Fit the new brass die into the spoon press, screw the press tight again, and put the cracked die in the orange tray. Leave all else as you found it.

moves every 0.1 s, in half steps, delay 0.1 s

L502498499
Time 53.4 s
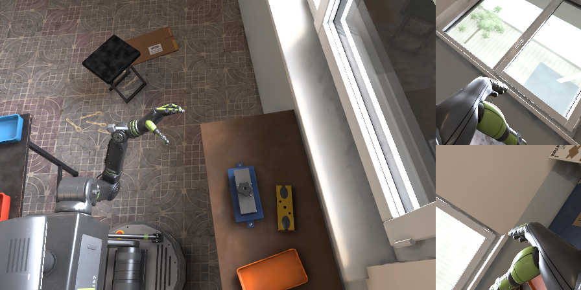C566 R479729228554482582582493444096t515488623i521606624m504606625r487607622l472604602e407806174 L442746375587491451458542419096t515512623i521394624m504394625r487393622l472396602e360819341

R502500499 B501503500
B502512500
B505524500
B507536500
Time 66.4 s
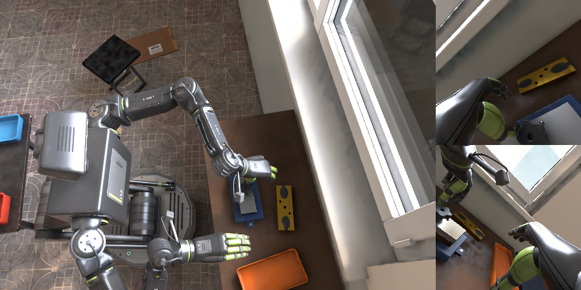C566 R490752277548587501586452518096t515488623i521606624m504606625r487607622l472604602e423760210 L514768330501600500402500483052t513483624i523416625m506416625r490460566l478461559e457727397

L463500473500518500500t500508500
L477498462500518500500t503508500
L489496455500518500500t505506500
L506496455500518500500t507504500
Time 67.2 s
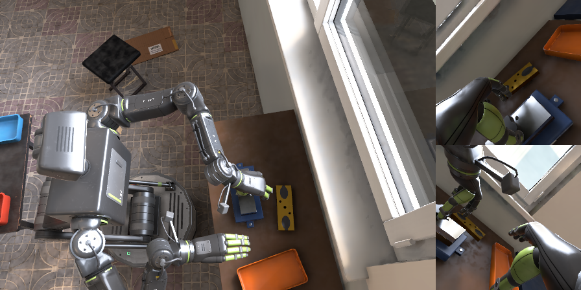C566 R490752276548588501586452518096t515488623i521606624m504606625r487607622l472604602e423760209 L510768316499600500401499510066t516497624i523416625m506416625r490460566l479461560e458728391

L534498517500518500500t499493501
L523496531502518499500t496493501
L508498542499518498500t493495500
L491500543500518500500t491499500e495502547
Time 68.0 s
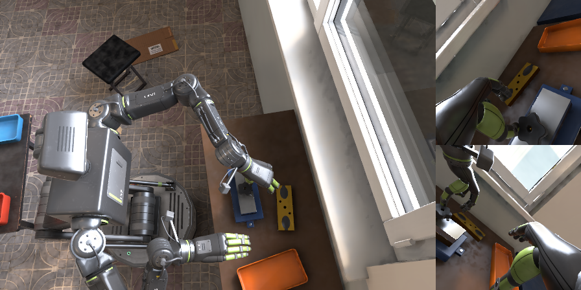C566 R490752277548587501586452518096t515488623i521606624m504606625r487607622l472604602e423760209 L514767324501600500407501536053t512484624i523416625m506416625r490460566l479461560e457731402

L461500477501518502500t502508500
L469498463500518500500t504506500
L482496457500518500500t506503500
L499496456500516500500t507500501
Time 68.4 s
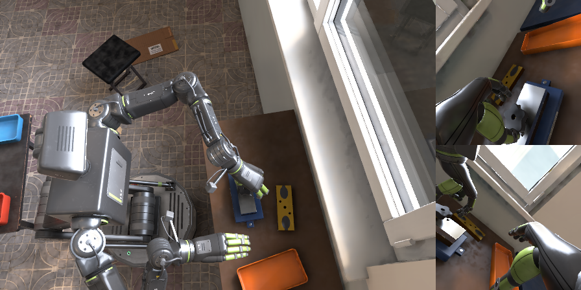C566 R490752277548587501586452518096t515488623i521606624m504606625r487607622l472604602e423760209 L506768320500600500413500549063t509494624i523416625m506416625r490460566l479461560e457732403

L516496460500516500500t506497501
L527498472500516500500t505494501
L534498487499516498500t502491500
L535498505499518498500t499490500
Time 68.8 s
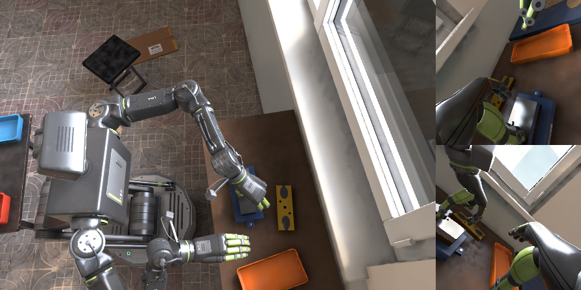C566 R490752276548588501586452518096t515488623i521606624m504606625r487607622l472604602e423760209 L508767311500600501420499560067t518498624i523416625m506416625r490460566l479461560e458733395

L533498520500518500500t496492500
L525498534500516500500t493495500e500504512
L511498542500516500500t492499500e495504531
L492500545500518500500t492503500
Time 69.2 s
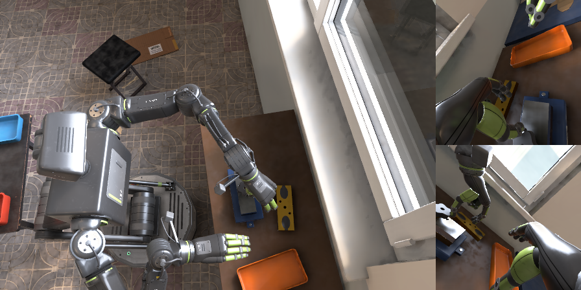C566 R490752276548588501586452518096t515488623i521606624m504606625r487607622l472604602e423760209 L515767313500600500428500570054t520485624i523416625m506416625r490460566l479461560e459734394

L474500539500518500500t494507500
L463500527500518500500t497509500
L454500513500518500500t500510500
L451500496500518500500t502508500
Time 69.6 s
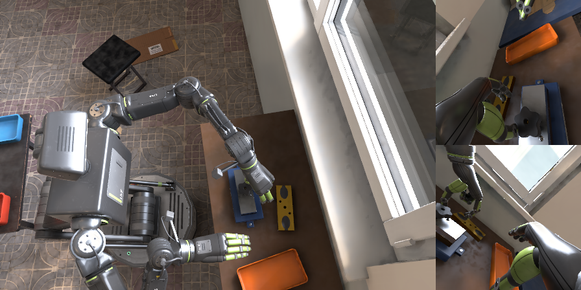C566 R490752277548588501586452518096t515488623i521606624m504606625r487607622l472604602e423760209 L511767320500600500438500579055t510486624i523416625m506416625r490460566l479461560e458736403

L456498482501518502500t504506500
L467498468501516502500t506503500
L478498459500516500500t507500501
L494496459500518500500t507497501
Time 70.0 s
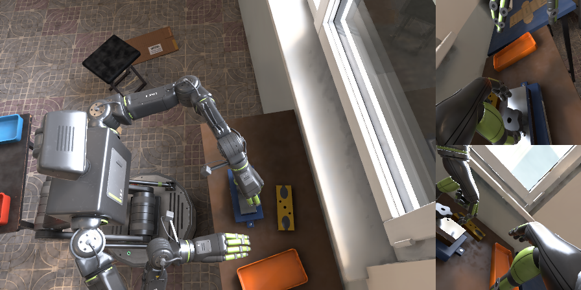C566 R490752277548587501586452518096t515488623i521606624m504606625r487607622l472604602e422760209 L503767317500600500449500586066t510497624i523416625m506416625r490460566l479461560e458737404

L510496462500518500500t504494501
L525498471498516501500t502491501
L533498485500516500500t498490500
L537498504499518498500t495492500
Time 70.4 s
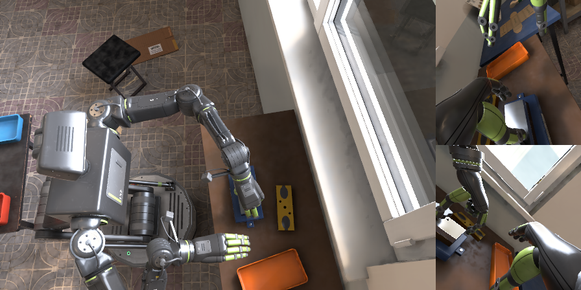C566 R490752276548588501586452518096t515488623i521606624m504606625r487607622l472604602e422760209 L504767309499600500461500592065t521496625i523416625m506416625r490460566l479461560e459738394

L536498521499518498500t492495500
L524498537502516499500t492499500
L511498545502518499500t493503500
L494498545500518500500t495507500
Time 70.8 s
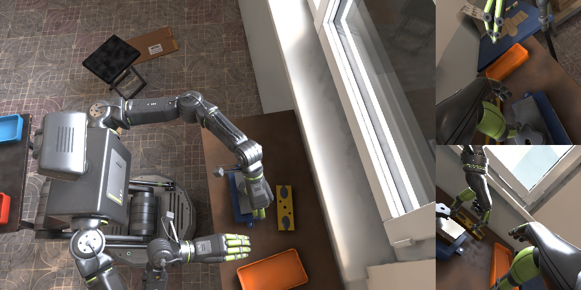C566 R490752276548588501586452518096t515488623i521606624m504606625r487607622l472604602e423760209 L510767310500600500474500597051t517482624i523416625m506416625r490460566l479461560e460738390

L483500542500516500500t498509500e495506535
L492500537t500510500e498502524
L503498528500504500500t503509500e498498513
L493498520t503505500
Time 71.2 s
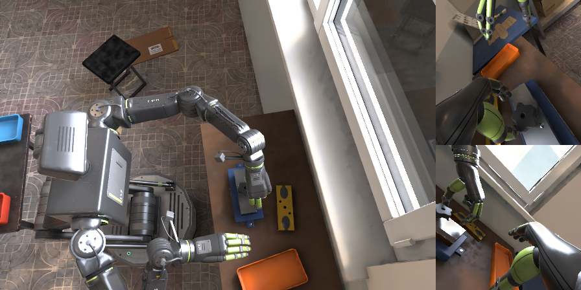C566 R490752277548587501586452518096t515488623i521606624m504606625r487607622l472604602e423760210 L509767319500600500485500599058t511489624i523416625m506416625r490460566l479461560e459740396

L478498518500504500500t503500500
L466498513500510500500t502498500
L465498507500514500500e498518513
L477498504501510502500e499512503
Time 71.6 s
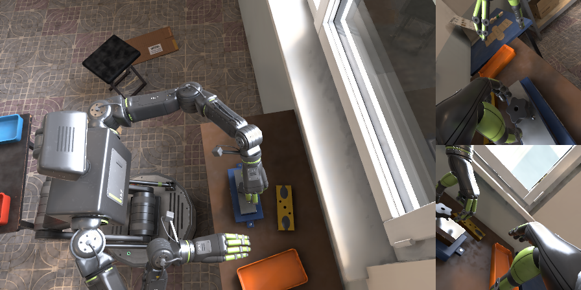C566 R490752277548587501586452518096t515488623i521606624m504606625r487607622l472604602e423760209 L506767322501600500489500599061t514492624i523416625m506416625r490460566l479461560e458740401

L492498502
L498498501500500500500t500499500
L498498501
Lt500494500i500505500m500505500
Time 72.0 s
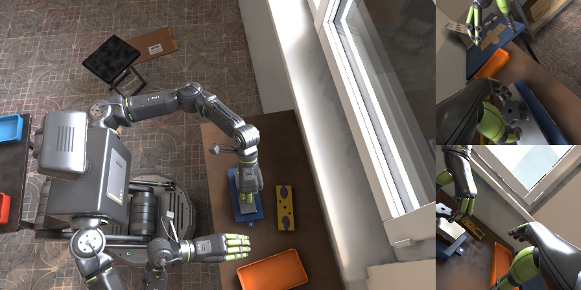C566 R490752276548588501586452518096t515488623i521606624m504606625r487607622l472604602e422760209 L503767322500600500494500600060t515491624i523416625m506416625r490460566l479461560e458742401

hold
Lt500495500i500505500m500505500
Lt500496500i500505500m500505500
Lt500496500i500505500m500505500
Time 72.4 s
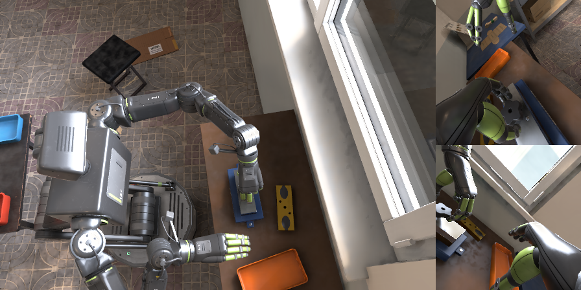C566 R490752277548588501586452518096t515488623i521606624m504606625r487607622l472604602e423760209 L503767323500600500494500600050t515486624i523420625m506421625r490460566l479461560e458742401

Lt500496500i500505500m500505500
Lt500496500i500501500m500505500
Lt500496500i500499500m500505500
Lt500500501i500499500m501500500
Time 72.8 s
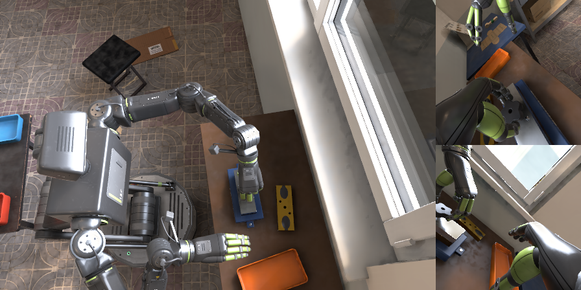C566 R490752276548588501586452518096t515488623i521606624m504606625r487607622l472604602e423760209 L503767322500600500494500600041t515481624i524424626m506427626r490460566l479461560e458742401

Lt501490498i500508499m500505498r500500499l500500499
Lt502479495i499513498m500510496r500500497l500500497
Lt502479495m500511497
L497498502500496500500t502478495i498513498m500511497r500500497l501500497
L496498500500478500500i498513497m500511497r500500497l501499498
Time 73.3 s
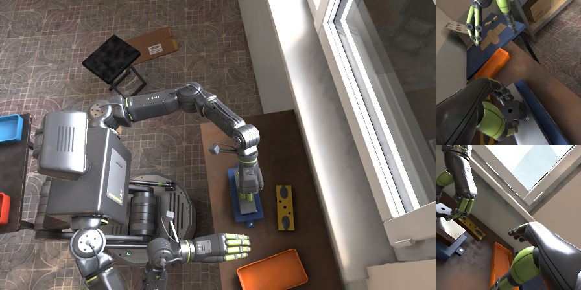C566 R490752277548588501586452518096t515488623i521606624m504606625r487607622l472604602e423760209 L503767323500600500494500600037t515479624i524425626m506429625r490460564l479461557e458742401

L496498500499456498500r500500497l501499498
L498498501497432499500t503477494i498513497m500511497r500500497l500500498
L498498501497414499500t504472492i498515497m500513496r500500497l500500498
L498498501499404498500t505469490i498517496m500515495l500500498
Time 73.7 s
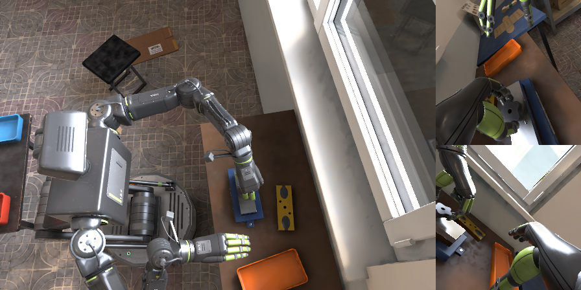C566 R490752277548588501586452518096t515488623i521606624m504606625r487607622l472604602e423760209 L503767322500600500463500593036t514479624i524426625m506429625r490460560l479460555e457741406

L498496501499404498500r500499498l500499498
L497496499497402499500l500499498
L497494499497398499500r500499499
L497492499499394498500
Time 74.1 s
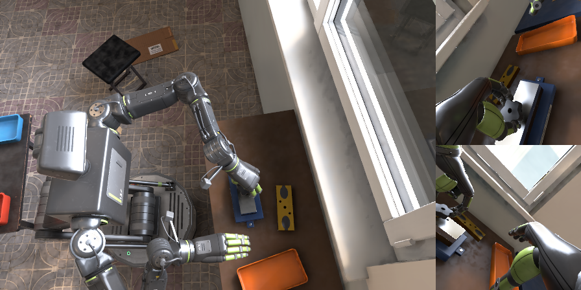C566 R490752277548588501586452518096t515488623i521606624m504606625r487607622l472604602e422760209 L503767323500600500410500544035t514478624i525426625m506430625r490459558l479459552e457734405

L497490499499394498500t506470490r499499499l500499499
L497488499499408498500e501466420
L498490501499428498500e493454434
L498492501500456500500i496518496m500513495r500498499e492464456
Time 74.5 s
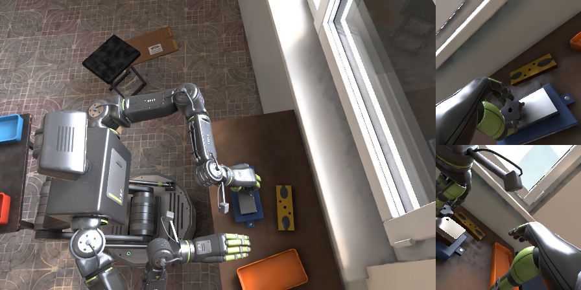C566 R490752276548588501586452518096t515488623i521606624m504606625r487607622l472604602e423760209 L503767323500600499405500470034t515478624i525426625m506431625r490458557l478458551e458728390

L498494501500482500500
Lt503474492i497516496m500511496
Lt501480495i497514497m501508498
hold
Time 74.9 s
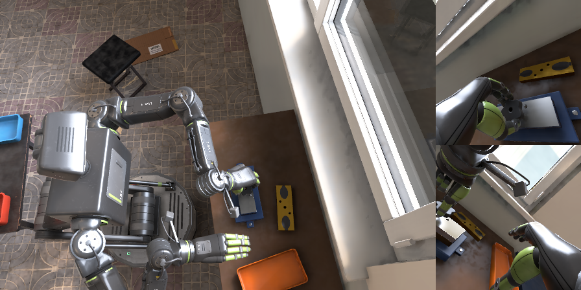C566 R490752276548588501586452518096t515488623i521606624m504606625r487607622l472604602e423760210 L503766322500600500412500452034t517477624i525425626m505431625r490457556l478458551e457724384

hold
Ri501500500r500489501l500498501
Ri502500500m501500500r500458494l502476507
Ri502500500m502500500r502437467l506446496
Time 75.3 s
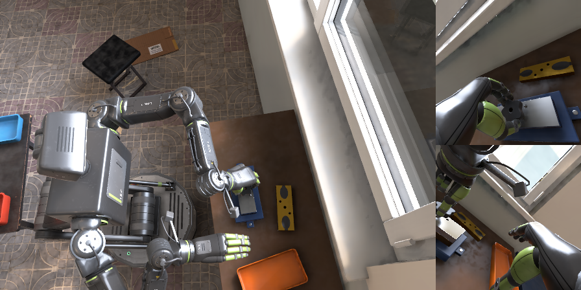C566 R490752276548587501586452518096t515488623i521606624m504606625r488604622l472604603e423760209 L503766322500600500412500452035t517478624i524425626m506431625r490457556l478458551e457724384

Rm502500500r503450448l507440468 Lt500479494
Rl505463455
Rl501489465
Rl500500486
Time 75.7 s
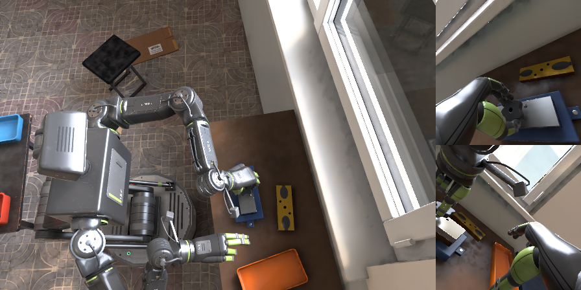C566 R490752277548588501586452518096t515488623i523606624m506606625r490539575l479538576e423760209 L503766322500600500412500452035t517478624i524425626m506431625r490457556l478458551e457724384

Rt500501500i500499500m500499500r500501495l500501494
Rt500512501i500485501m500488500 L498480504t499479495e495480499
L498454504e486456497
Rt500513501i501489500m500488500 L489450521502510492500t500477494i498515497m501509497e486458527
